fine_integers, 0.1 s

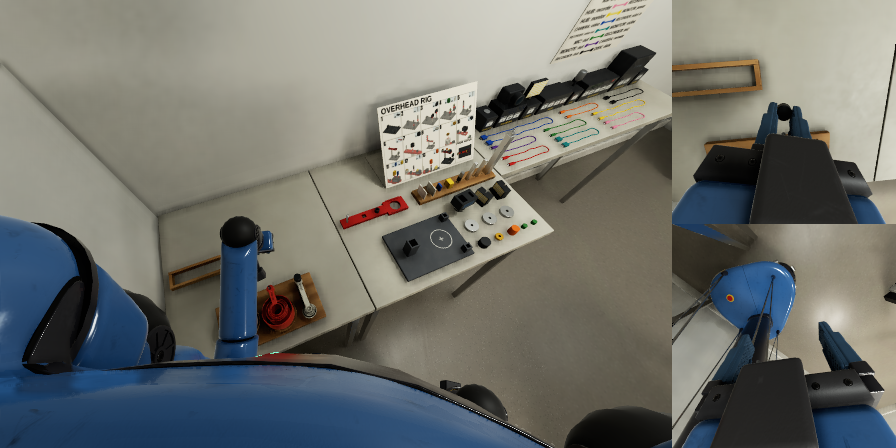R 122 -215 86, 0 0 -100, 0 -100 0, 94. L 409 304 117, 29 11 -95, 34 -94 0, 20. Base. Head 12 58. Camera 98 14 839, 52 11 -85, 21 -98 0
12249,-21547,8604,31413,-1,-12,9400,40910,30412,11721,-30016,-5321,-4801,2032,0,0,0,2093,10108

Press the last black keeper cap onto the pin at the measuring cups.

12256,-21529,8610,31414,-1,-3,9400,36415,28028,12600,-30044,-5321,-4733,0,-4,2,1,2089,10104
